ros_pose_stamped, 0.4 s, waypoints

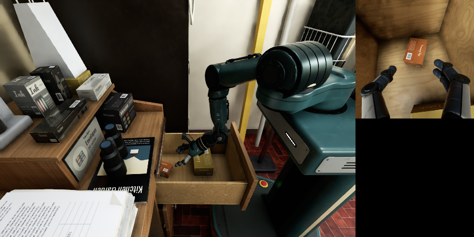R 430 -107 109, 76 -2 -66, -8 -99 -7, 66, tips 0 -41 122, 10 40 123, -10 40 123. Camera 401 395 709, 4 -80 -60, -100 -2 -3
pose: {position: {x: 0.4305, y: -0.1071, z: 0.1087}, orientation: {x: -0.908, y: 0.053, z: -0.415, w: 0.015}}
gripper: {position: 0.0663}
thumb: {thumb_x: 0.0000, thumb_y: -0.0405, thumb_z: 0.1223}
index: {index_x: 0.0097, index_y: 0.0402, index_z: 0.1230}
middle: {middle_x: -0.0097, middle_y: 0.0400, middle_z: 0.1233}

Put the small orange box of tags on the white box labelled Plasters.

pose: {position: {x: 0.4725, y: -0.1007, z: 0.0779}, orientation: {x: -0.902, y: 0.089, z: -0.419, w: -0.042}}
thumb: {thumb_x: 0.0000, thumb_y: -0.0406, thumb_z: 0.1223}
index: {index_x: 0.0097, index_y: 0.0409, index_z: 0.1230}
